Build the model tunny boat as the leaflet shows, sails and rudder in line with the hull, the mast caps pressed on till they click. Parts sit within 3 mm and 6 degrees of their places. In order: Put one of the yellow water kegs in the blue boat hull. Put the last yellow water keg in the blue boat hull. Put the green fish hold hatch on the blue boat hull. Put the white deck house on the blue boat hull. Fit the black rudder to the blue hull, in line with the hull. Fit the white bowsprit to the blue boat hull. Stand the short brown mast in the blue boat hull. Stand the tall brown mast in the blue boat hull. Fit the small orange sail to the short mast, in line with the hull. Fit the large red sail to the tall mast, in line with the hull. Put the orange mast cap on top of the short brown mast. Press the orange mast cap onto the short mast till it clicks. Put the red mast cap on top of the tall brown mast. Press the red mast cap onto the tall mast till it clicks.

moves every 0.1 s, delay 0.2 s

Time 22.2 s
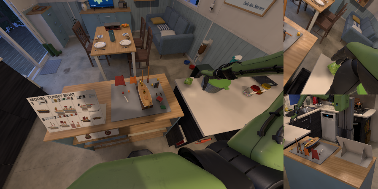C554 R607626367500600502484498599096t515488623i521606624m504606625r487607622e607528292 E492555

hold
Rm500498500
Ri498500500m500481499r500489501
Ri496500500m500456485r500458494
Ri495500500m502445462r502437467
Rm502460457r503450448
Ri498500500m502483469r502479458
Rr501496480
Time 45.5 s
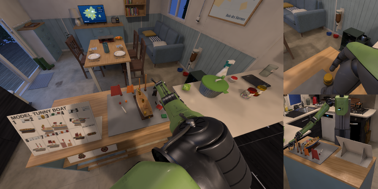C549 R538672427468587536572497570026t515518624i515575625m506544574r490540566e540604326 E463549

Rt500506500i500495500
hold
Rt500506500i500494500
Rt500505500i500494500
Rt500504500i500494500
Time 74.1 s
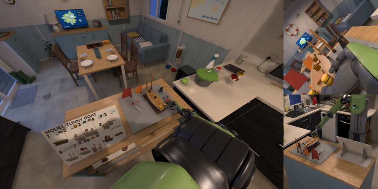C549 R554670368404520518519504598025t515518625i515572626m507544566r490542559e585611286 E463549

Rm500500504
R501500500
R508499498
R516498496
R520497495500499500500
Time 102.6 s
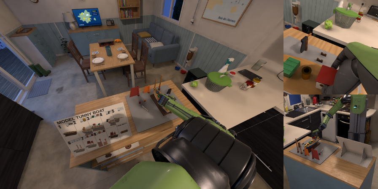C549 R555666372492594533591493542021t515521624i515569625m507545563r490543556e582612290 E463549

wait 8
R500500501t500505499i501495499
Rt500501500i500499500
Rt500499500i500501500
Rt500498500i500503500
Rt500497500i500504500
Rt500493500i500508500m500499502r500499502
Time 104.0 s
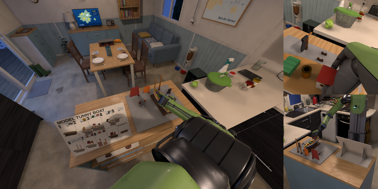C549 R555666373492594532590493542023t514520624i514570625m507545563r490543556e582612290 E463549

Rt500493500i500509500m500499506r500498506
Rt501495500r500497507
Rm499500506r500498506
Rm499500505r500499504
Rm500500504r500500503
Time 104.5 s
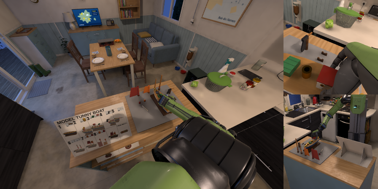C549 R555666373492594532590493542035t514512624i514580625m507543568r490541561e582612290 E463549

Ri501501500m500500503
R500497497500501499500
R502492493500503499500
R504487489501504498500
R505483485502505498500
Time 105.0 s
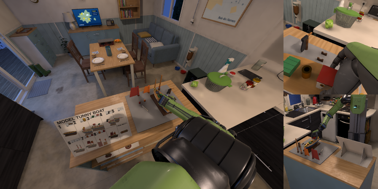C549 R555666372492594532591493542037t515511624i515582625m506543574r490540566e582612290 E463549

R505482484502505497500
R504486486502504498500
R503492490
R502497496500501499500
R500499499
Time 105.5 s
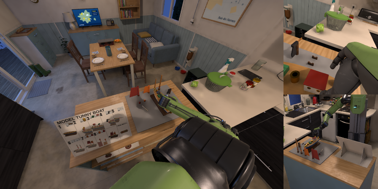C549 R557658366498593536593489534037t515511624i515582625m506543574r490540566e587608289 E463549

hold
hold
hold
R500499501499497498500t500504500i500497500
R499499504497494497500t500505500i500495500
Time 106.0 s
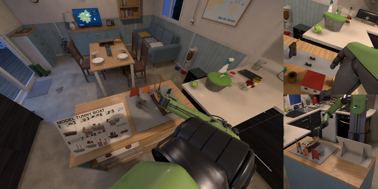C549 R558658364500593536593488534037t515511624i515582625m506543574r490540566e588607289 E463549

R498498508495490494500t500505500
R497497511493487493500t500504500i500496500
R497496512493485491500i500497500
R497496512493485491500t500507499i500493499m500500497r500500498
R499496512493485491500t500501500i500499500m500501500r500500501
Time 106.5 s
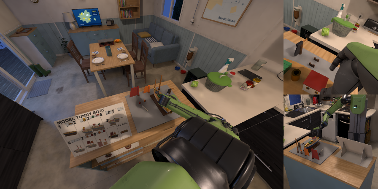C549 R557657368503596528586483549028t515517624i515577625m506543574r490540566e587607291 E463549

R499496513493485491500t500505500i500495500m500500499r500500499
R500497514493485490500t500498501i500502501m500500502r500500501
R499497515493485491500t500498500
R500498516493485491500m500500501r500500501
R500498517494485491500
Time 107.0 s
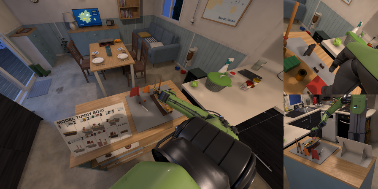C549 R557655374513598517566478572023t515521625i516573626m506543574r490540565e585606294 E463549

R502500519494485491500
R503501522494485490500
R505503525494485490500
R506505527494485491500
R507506528495484491500
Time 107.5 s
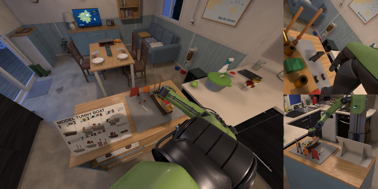C549 R558655384526596511540479589026t515519624i516575626m506543574r490540566e582607298 E463549

R508506529496484491500
R509507529496484491500
R509508529496484490500
R508509528496484490500
R507509526497484490500
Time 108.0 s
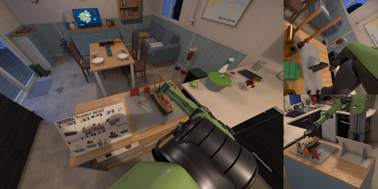C549 R563659399539592511510484598026t515519624i516575626m506543574r490540566e575608304 E463549

R507509524497484490500
R508508522498484490500
R508508520498485490500
R508507517499486490500
R505506513499489492500
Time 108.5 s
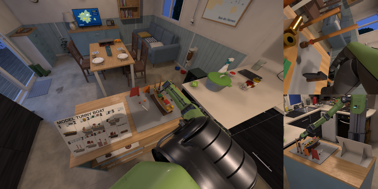C549 R567663412551584518480491598026t515519624i516575626m506543574r490540566e566609311 E463549

R503504508499493495500
R501502504500496497500
hold
hold
hold
